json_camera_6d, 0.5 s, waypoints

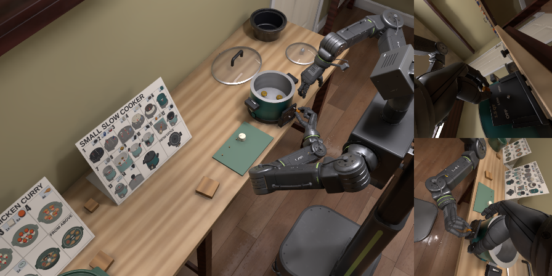R 408 -187 1617, 16 52 84, -85 50 -15, 70, tips 13 -2 104, 20 81 105, 6 81 106, -9 34 55, -19 34 49. L 384 -108 1730, -65 -61 47, -73 66 -16, 7, tips 13 -30 104, 20 -50 105, 5 -48 105, -9 -36 47, -18 -35 43. Base. Camera 1399, 0 -60 -80
{"right": {"position": [0.408, -0.187, 1.617], "rotation": [0.502, 0.690, -0.522, -0.851, 0.502, -0.155], "gripper": 0.070, "thumb": [0.013, -0.002, 0.104], "index": [0.020, 0.081, 0.105], "middle": [0.006, 0.081, 0.106], "ring": [-0.009, 0.034, 0.055], "little": [-0.019, 0.034, 0.049]}, "left": {"position": [0.384, -0.108, 1.730], "rotation": [0.208, 0.446, 0.870, -0.735, 0.659, -0.162], "gripper": 0.007, "thumb": [0.013, -0.030, 0.104], "index": [0.020, -0.050, 0.105], "middle": [0.005, -0.048, 0.105], "ring": [-0.009, -0.036, 0.047], "little": [-0.018, -0.035, 0.043]}, "base": [0.000, 0.000, 0.000]}

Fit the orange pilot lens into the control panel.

{"right": {"position": [0.408, -0.187, 1.617], "rotation": [0.501, 0.690, -0.522, -0.851, 0.502, -0.155], "gripper": 0.071, "thumb": [0.012, -0.003, 0.104], "index": [0.020, 0.081, 0.105], "middle": [0.005, 0.081, 0.106], "ring": [-0.009, 0.034, 0.056], "little": [-0.018, 0.034, 0.049]}, "left": {"position": [0.378, -0.114, 1.733], "rotation": [0.180, 0.419, 0.890, -0.732, 0.661, -0.164], "gripper": 0.000, "thumb": [0.013, -0.038, 0.102], "index": [0.019, -0.046, 0.104], "middle": [0.005, -0.043, 0.103], "ring": [-0.009, -0.036, 0.047], "little": [-0.018, -0.034, 0.043]}, "base": [0.000, 0.000, 0.000]}
